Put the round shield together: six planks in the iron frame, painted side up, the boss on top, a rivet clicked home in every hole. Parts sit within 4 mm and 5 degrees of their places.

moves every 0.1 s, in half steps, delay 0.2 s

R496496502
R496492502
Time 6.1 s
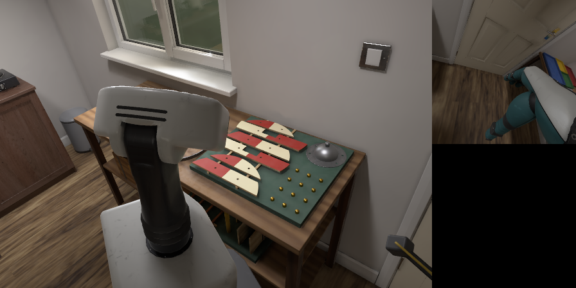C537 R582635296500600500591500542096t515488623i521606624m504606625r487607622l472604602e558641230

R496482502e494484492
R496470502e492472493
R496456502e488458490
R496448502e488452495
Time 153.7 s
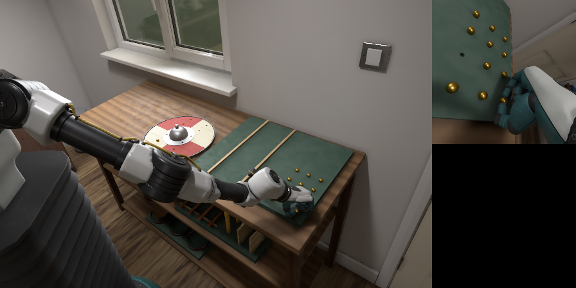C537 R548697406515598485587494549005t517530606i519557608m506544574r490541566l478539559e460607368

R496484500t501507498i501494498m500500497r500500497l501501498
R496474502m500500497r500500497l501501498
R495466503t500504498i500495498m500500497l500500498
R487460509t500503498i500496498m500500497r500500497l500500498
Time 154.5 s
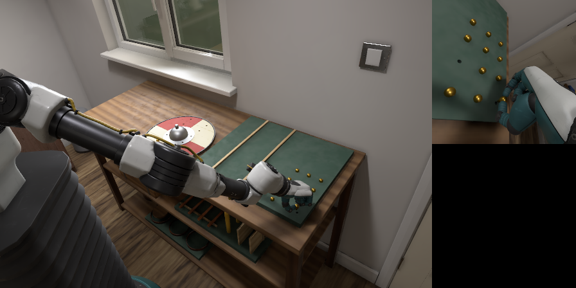C537 R547691407515598485587494549002t518533606i518558608m507544567r490540559l479540553e464598364

R408480578500516500500t500504498i501494497r500501499
R402486584498516501500m500500499r500501498
R402490584498514501500t501505497i501493496m500500499
R402494584499512503500r500501499l500500499
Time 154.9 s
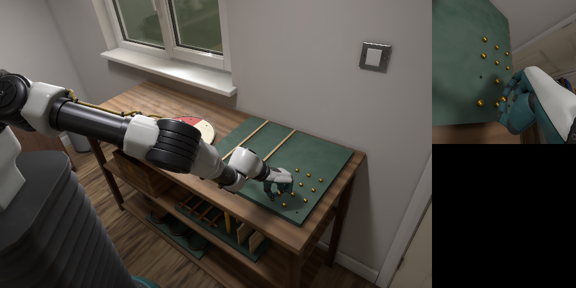C537 R535687417514598484591494541003t518534606i519558608m507545564r490542558l478541552e469586367

R403496586501510502500
R401496587500508500500t500504498i501494497
R401496587t500502499i501496498
R401496587500502500500m500500501r500500501l501500501
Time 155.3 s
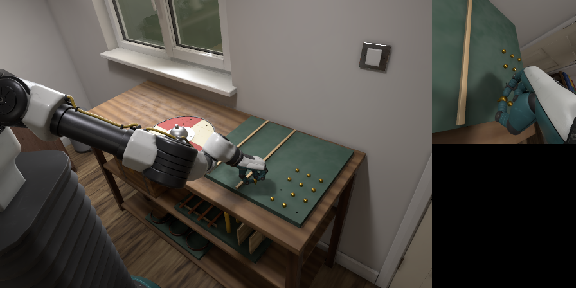C537 R515686435511598482595495532003t518534606i518558608m507545563r490543556l478541551e464600367

R404498588500502500500t500501499i501497498m500500502
R404498588r500499502l501500502
R402498588500498500500
R403498586500496500500
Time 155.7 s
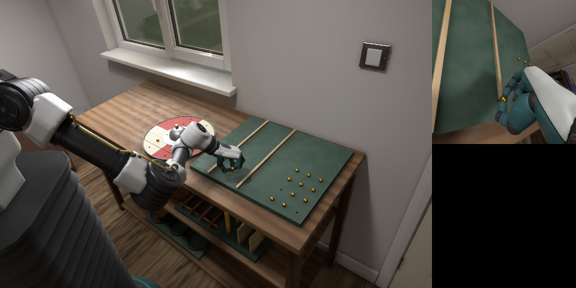C537 R496685451511598482595495530003t518534606i519558608m507545564r490543557l478541552e449622375

R402498584500494500500
R402498584500492500500
R403498586500488500500
R403498586500486500500
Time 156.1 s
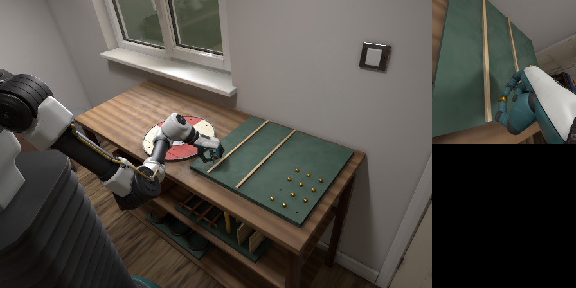C537 R477685468511598482595495532003t518534606i519558608m507545565r490542558l479541553e430637390

R403498586500484500500
R402500584500484500500
R402504584502482499500
R406510579502480499500
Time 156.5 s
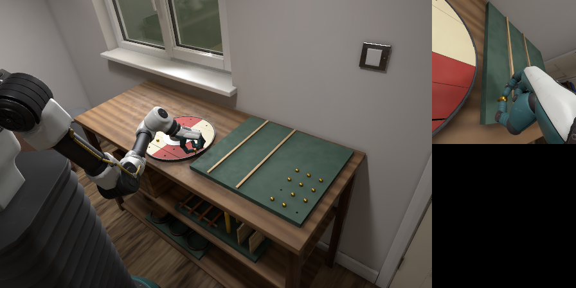C537 R461685483512598483592495538003t518534606i519558608m507545565r490542558l479541553e412641404

R414516573500480500500
R428520561500482500500t499502499i500496499m500499501
R443524546501486502500
R461520530503490501500
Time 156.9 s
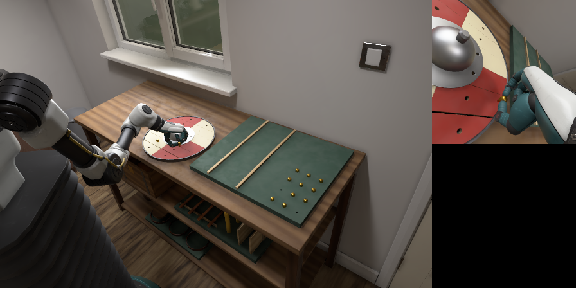C537 R441688500515598484586495551003t518534606i519558608m507545565r490542558l479541553e398640416

Rt500502499i501496498
Rt500501499
R499496498
hold
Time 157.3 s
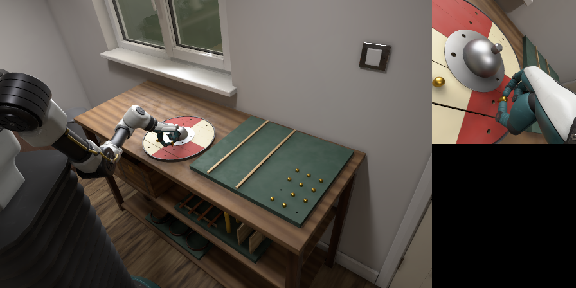C537 R433692508516598486582495557002t518534606i518558608m507544566r490542558l479541553e392638421

R499498498l500499500
R501506497502500499500
R504514495504500498500
R504518495
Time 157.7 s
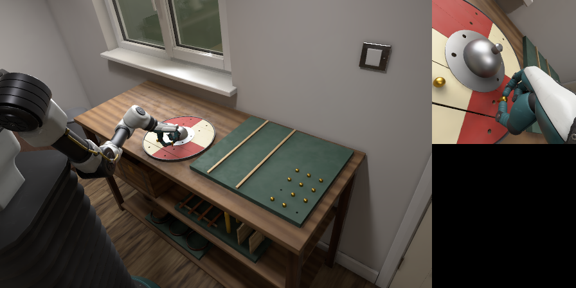C537 R433692508516598486582495557002t518534606i519558608m507544566r490542558l479541553e392638421

R503514496
R499510498
R497508499
R496512497
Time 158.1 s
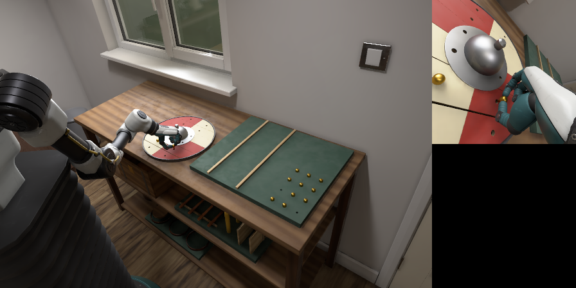C537 R434696507517598487582493557002t518534606i519558608m507544566r490542558l478540553e393638420

R496514497
R496514497
R499512498
R499510498t500502499
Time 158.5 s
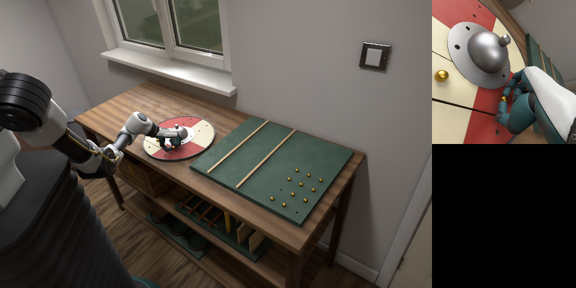C537 R434699507517598487582493557002t518533606i519558608m507544566r490542558l478540553e393638421

R499506498i501496498m500500499l500501500
R499498498500500500500t501503499i501495498m500501498r499501499l500501499
R501490497t501504498i501494497r499501498
R499490498i501493497m500501498l500501499
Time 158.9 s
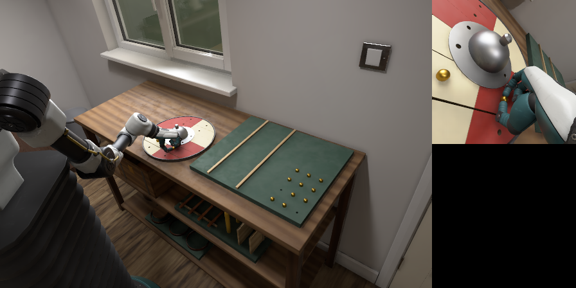C537 R434699507517598488582493557002t517534606i519558608m507544565r490542558l478541553e393638421

Ri500494497l500500499
Rt500505498i501494497
R499492498t500506497i501493496
hold
Rt500503498i500496498
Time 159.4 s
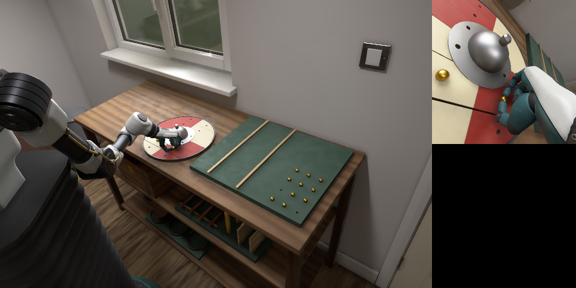C537 R434699507517598488582493557003t518533607i519557608m507545563r490543557l478542551e393638420

Rt501500500i501500500
R499492498t500497501i500502500
R499488498t500496500i500504499
R499482498t499495499i499507499m500499503r500500502l500500501
R499472498t499498499i499505500m500499507r500499504l501499504
R505466493m500498507l500499503
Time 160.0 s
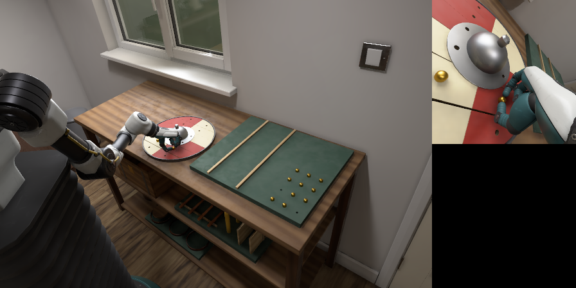C537 R434698507517598488582493557007t518530607i519560608m507545563r490543556l478541551e393638420

R518470479500502500500t500501500m500500506r501497504l501498505
R538480461t500501500m500500504r500498504l500500503
R558486444500504500500m500500503r500498503l501500502
R574488431500506500500r500500502l500500502
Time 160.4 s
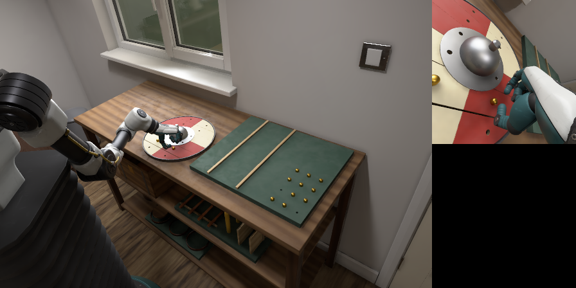C537 R435693506517598488582493557011t518528606i518564608m507543570r490542560l478540555e394639418

R585490421498508501500r500500502
R593492414498508501500
R593494414500506500500r500501501l501500501
R593496414499506498500r500501501
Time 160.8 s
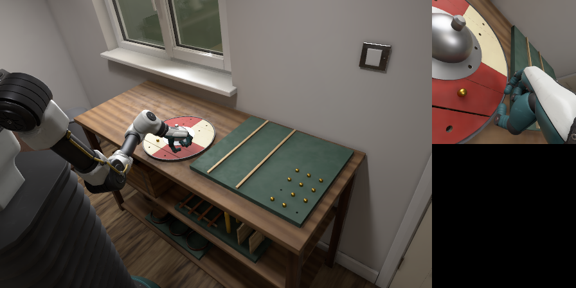C537 R449691493516598487584493554010t518529606i518565608m507543574r490539565l478540559e404642407

R593496414499506498500
R593496414498508501500
R593496414498508501500
R594496416500508500500
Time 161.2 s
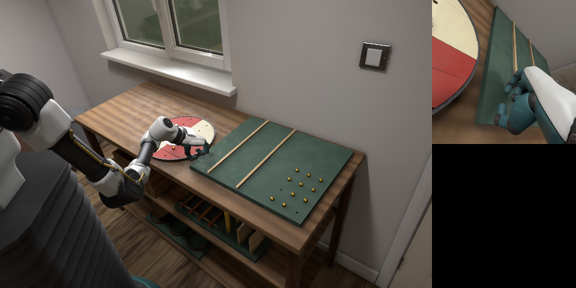C537 R467691477515598486586493550010t518529606i518565608m507543574r490540566l479540560e421641392

R594496416499506498500
R594496413499506498500
R594496413498506501500
R594496413498508501500
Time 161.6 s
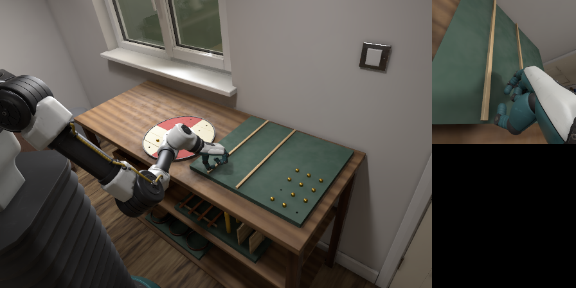C537 R483691463514598486589494546010t518529606i518565608m507543574r490540566l479540560e439631378

R594496416500508500500
R594496416499508498500
R594496416500506500500
R594496416498506501500
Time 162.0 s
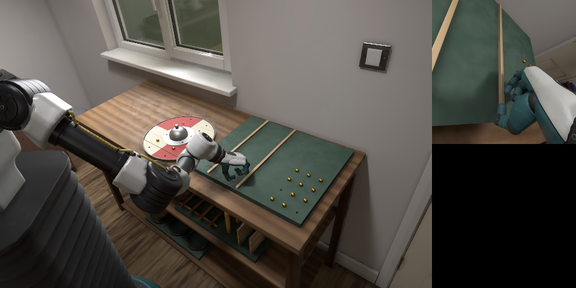C537 R504691444513598484591494542010t518529606i518565608m507543574r490540566l479540560e454615368

R594496413498508501500
R590494418499508498500
R582494424499506498500
R568494436499504498500
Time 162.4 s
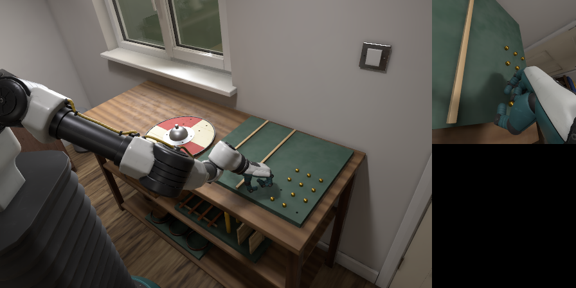C537 R521691430512598483592495538010t518529606i518565608m507543574r490540566l479540560e463600365

R551494450500504500500
R533494469
R513494486
R501496497
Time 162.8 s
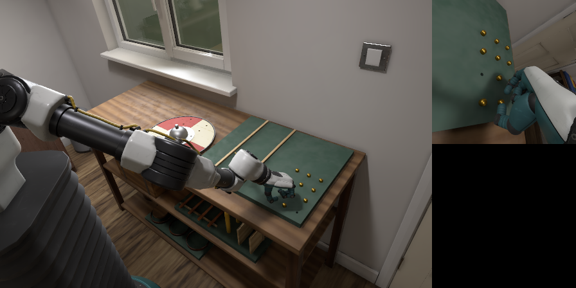C537 R537691415512598482594495534010t518529606i518565608m507543574r490540566l479540560e465596365

hold
hold
hold
hold
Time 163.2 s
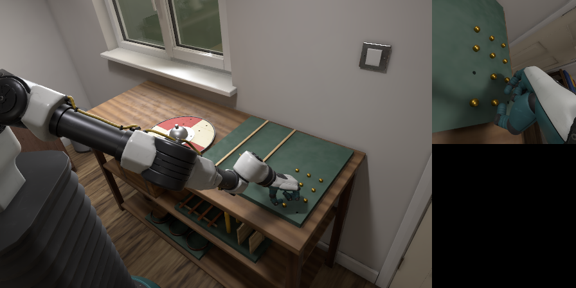C537 R539691413512598483594495534010t518529606i518565608m507543574r490540566l479540560e465597365

hold
R498496501
hold
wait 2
R496504500499500498500
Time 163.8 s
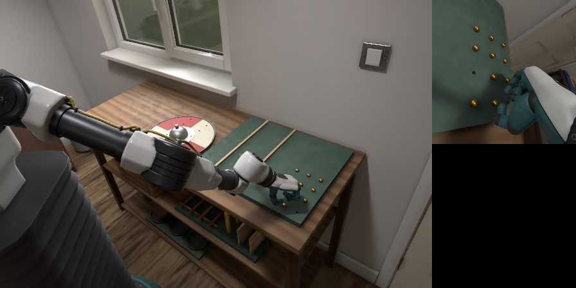C537 R540691413512598482594495534010t518529606i518565608m507543574r490540566l479540560e464597365

R493514499
R493520499
R496520500
R496516502
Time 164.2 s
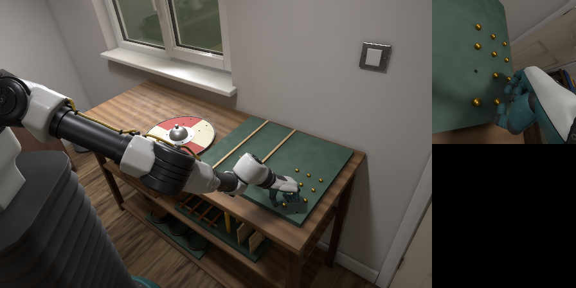C537 R539693413512598482594494534010t518529606i518565608m507543574r490540566l479540560e463600365

R495512503
R496504502
hold
hold
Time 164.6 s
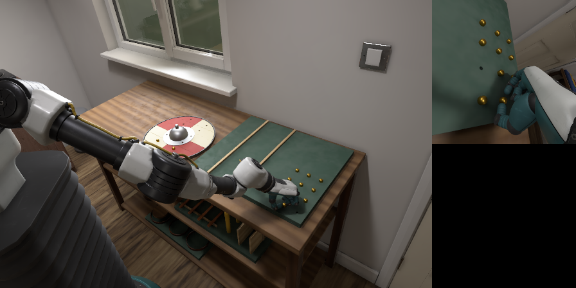C537 R539697413512598482594495534010t518529606i518565608m507543574r490540566l479540560e460606366

Rt500505500i500495500
hold
Ri500495500
Rt500497500i500495500
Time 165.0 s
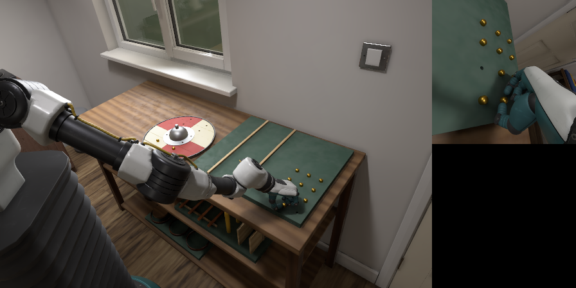C537 R539697413512598482594494534006t517532606i518562608m507543574r490540566l479540560e460607367

Ri501495500
Rt501500500i500499500
Rt501505499i500499499m500500499r500500498l500500499
Rt501508497i501497497m500500497r500500497l500500497
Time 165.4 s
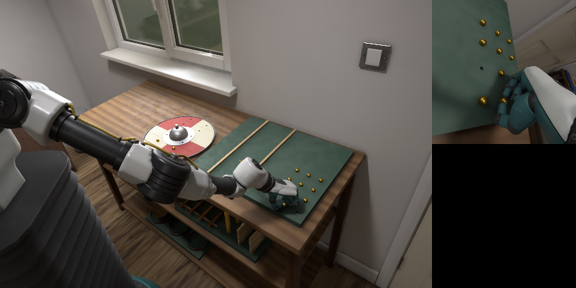C537 R539697413512598482594494534005t517530606i519557608m507543574r490540566l479540560e460607367

Ri501496497r500500497
Rt500506498i501494498m500500497r500500497l501500497
R498492501m500500497r500500497
R498484501i501493497m500500497r500500497l501501498
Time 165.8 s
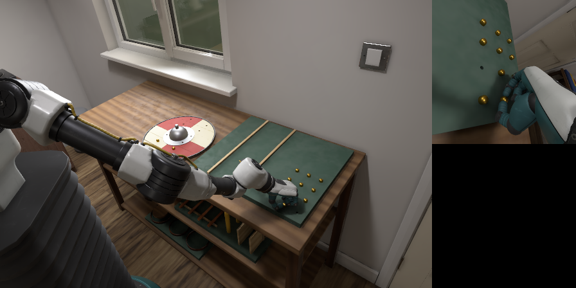C537 R539697413512598482594494534002t518534606i519558607m507543571r490540563l479540557e460607366

R498476501i501494497m500500497r500500497l500500498
R498466501t500505497i501495497m500500497l500500498
R492460506500498500500m500500497r500501497l500500498
R480458522500492500500t500506497i501494497m500500497l500501498
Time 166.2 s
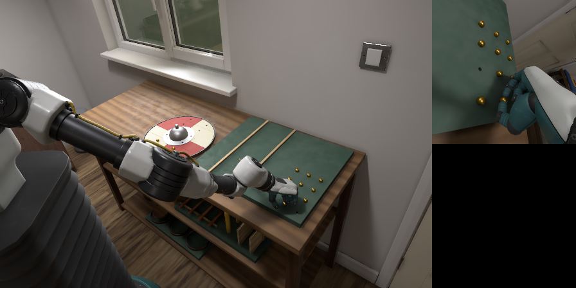C537 R539695413512598482594494534002t518533606i518558608m507543567r490540559l479540554e461604366

R461462541500486500500t500503498i501495498m500501498
R444468561498480501500t500502499i500497499r499502499l500501499
R430474573498474501500m500501501r499502500l500500501
R421480585498470501500r500501501
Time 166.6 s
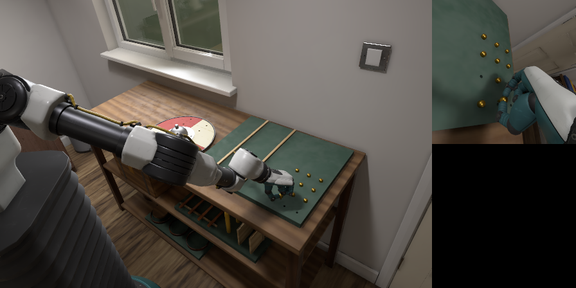C537 R535688418514598483592494540002t518534606i518558608m507544563r490541557l478541552e466593365

R415488586500466500500m500500502
R410492591501464502500
R410494586501466502500r500500501
R410494586500466500500
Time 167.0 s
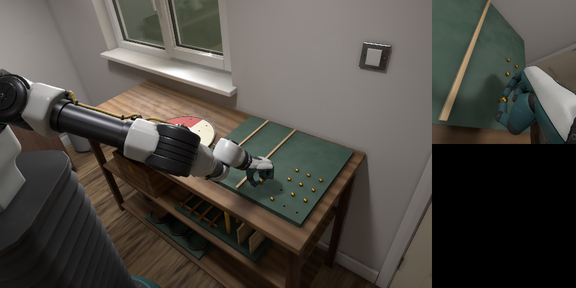C537 R520686434517598486582494558003t518534606i518558608m507544565r490542558l478541553e468590367

R407496586500466500500
R406498584500466500500
R406498582500466500500
R404498583500464500500
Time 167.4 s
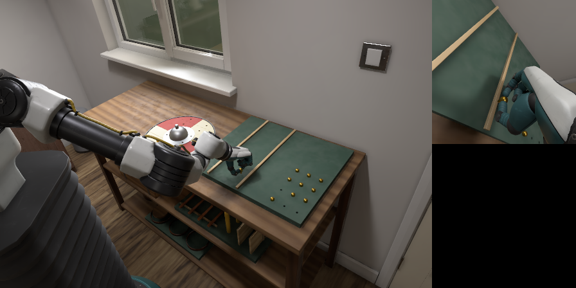C537 R503686451519598490567495574003t518534606i518558608m507544566r490542559l478541553e463602366

R405498580500464500500
R402498580501464502500
R402498575500464500500
R399496574500464500500
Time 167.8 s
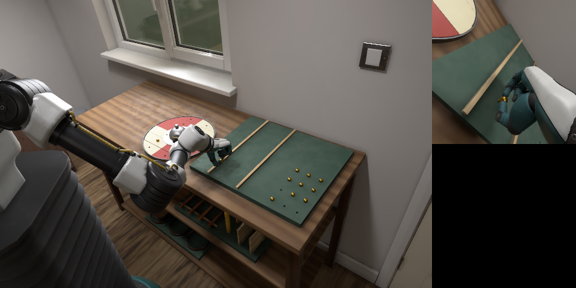C537 R485686466521598494548495588003t518534606i518558608m507544566r490542559l478541553e452618370

R398496572500466500500
R398496572500466500500
R397498571500466500500
R396498569500464500500
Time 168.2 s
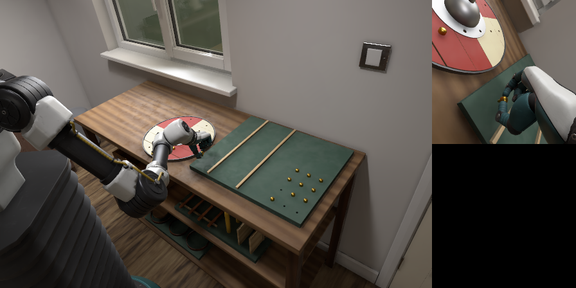C537 R468686479522598498529495596003t518534606i518558608m507544566r490542559l478541553e439631378

R394498565501466502500
R393498564501466502500
R392498562501466502500
R393498559500464500500
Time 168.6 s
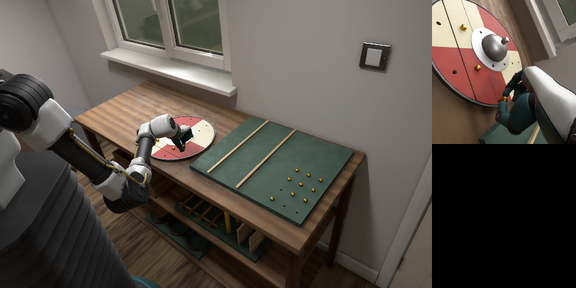C537 R446686494521598504503495600003t518534606i518558608m507544566r490542559l478541553e424640388

R391500558500464500500
R390504557500466500500
R394510552500468500500i501496498
R401514548500470500500
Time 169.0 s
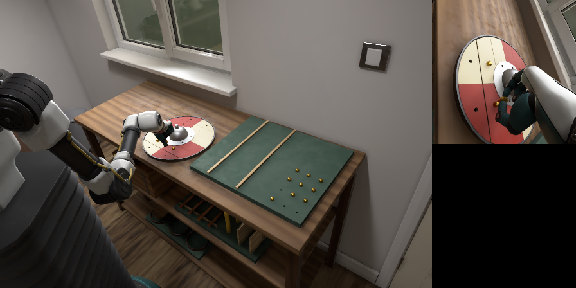C537 R425686506520598509480495598003t518534606i518558608m507544566r490542559l478541553e409643400

R416520538503474501500
R434522529501480502500
R458520515500488500500
R480508509500494500500
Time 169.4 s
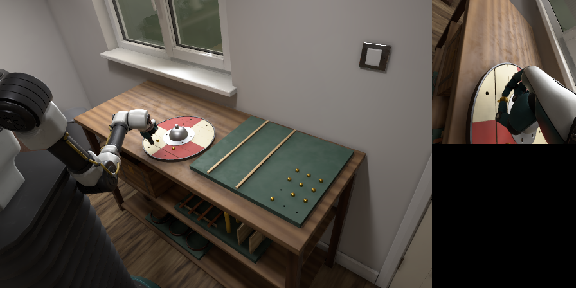C537 R407690515518598512462495592003t518534606i519558608m507544566r490542559l478541553e396643409

hold
hold
hold
hold
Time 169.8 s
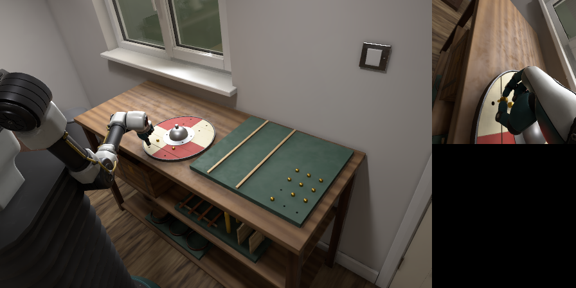C537 R403692517517598513458495591003t518534606i519558608m507544566r490542559l478541553e393642412

hold
R501498497
hold
R501498497
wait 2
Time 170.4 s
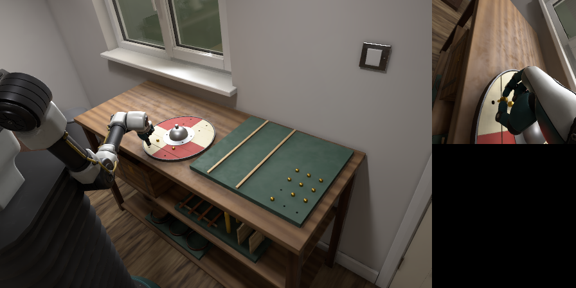C537 R404692516517598513458495591003t518534606i519558608m507544566r490542559l478541553e393642412

hold
R496504497503500496500
R496512497503500494500
R495516496503500494500
R497512499
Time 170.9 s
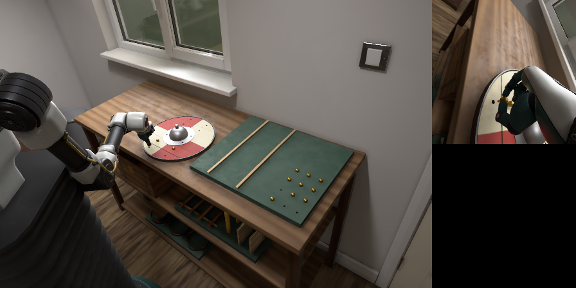C537 R404693516518597514458495591003t518534606i519558608m507544566r490542559l478541553e393642411

R499510498
R500510500
R500512500
R498512501
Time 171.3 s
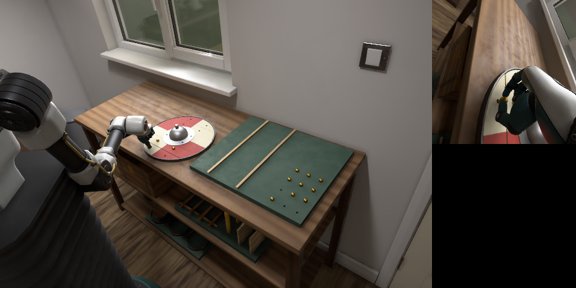C537 R404696516520597515458495591003t518534606i519558608m507544566r490542559l478541553e392642411

R497514499
R497514499
Ri501496497
Rr500500499
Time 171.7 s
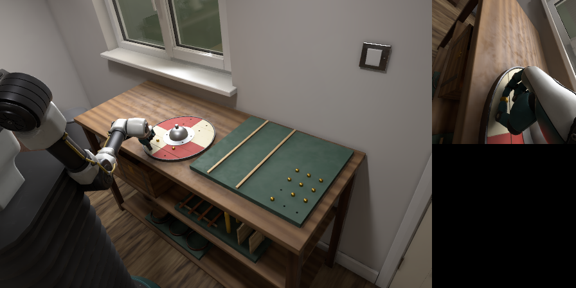C537 R404699517520597515458495591003t518533606i519558608m507544566r490542559l478541553e392642411

R497500499t500503499i501495498m500500499l500500499
R497492499t500504498i501494497m500500498r500501498l500501499
R497490499t500505498i501493497l500501499
Ri501493496
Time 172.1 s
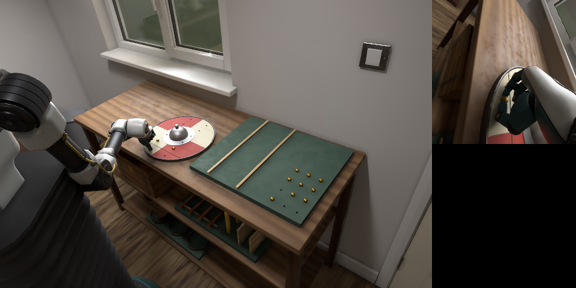C537 R404699516520597515458495591003t518534606i519558608m507544565r490542558l478541552e392642411

Rt500506497m500501499l501500499
hold
Rr499500499
Rt500503499i500496498
Rt501500500i500499500m500499500r500500501l500500501
Rt500498500i500502500r501500501
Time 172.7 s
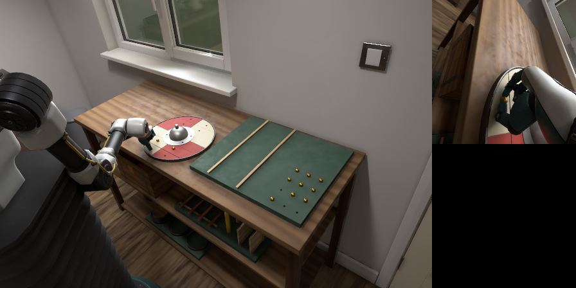C537 R404699516520597515458495591003t518533606i519558608m507545563r490543556l478542551e392642411

R499490498t500496500i500505500
R499482498t500495500i500506500
R499472498t500498500i500505500m500500503r500499501l500499501
R507468492500504500500i499503500m500500506r500498504l500500503
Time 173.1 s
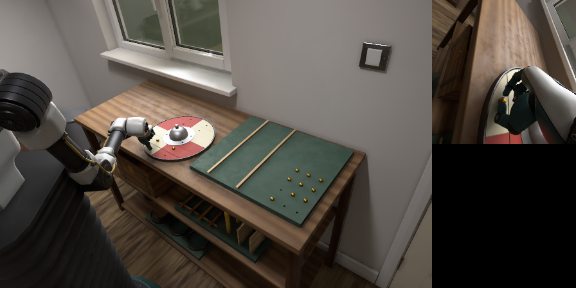C537 R404697517520597515458494591008t518530607i518561608m507545563r491543557l478542552e392642411

R520472482500510500500m500500506r499500504l500498505
R539480468498518501500m499500506r499499504l500499503
R559486453498526501500m499499505r499500503
R574488440500532500500r500500502l501500502
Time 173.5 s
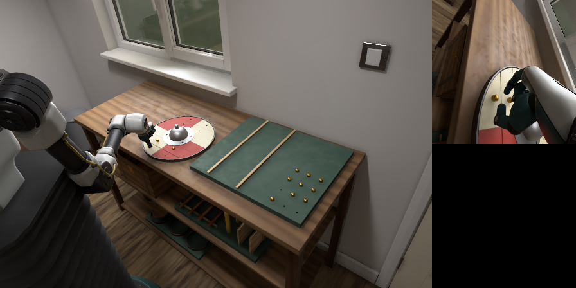C537 R406692515520597514462495592011t518529607i518565608m507544569r490542561l478540556e393643409

R586492432500536500500m500500502r500500502
R591494429500540500500r500500502
R594496425500540500500l500500501
R594496425500540500500r500499501
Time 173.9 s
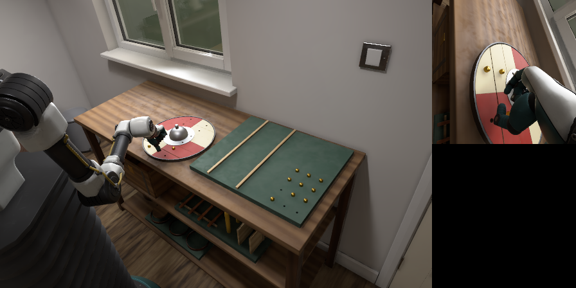C537 R421691503522597509483495598010t518529607i518565608m506543573r490541564l479540558e400645399

R596498426500540500500l500499501
R595498427500542500500r500499501
R595498427500542500500
R595496427497542499500
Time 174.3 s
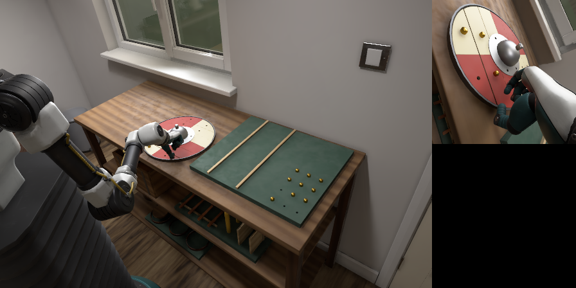C537 R438691490523597504506494600010t518529607i518565608m506544574r490541565l478540559e413644386

R596496429498540501500
R596496429500540500500
R595498427500542500500
R595498427499542498500
